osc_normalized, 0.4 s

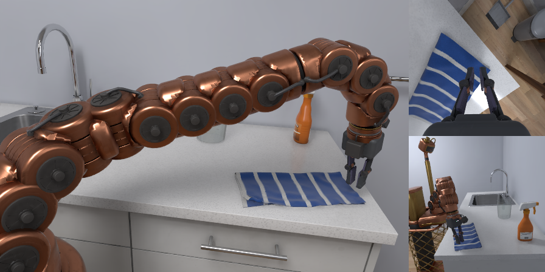R 406 -650 962, 17 -15 -97, -65 -76 0, 12. Camera -277 -361 1313, 92 12 -37, 14 -99 4

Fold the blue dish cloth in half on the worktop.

[-0.011, 0.058, 0.012, 0.010, 0.009, -0.069, 0.38]
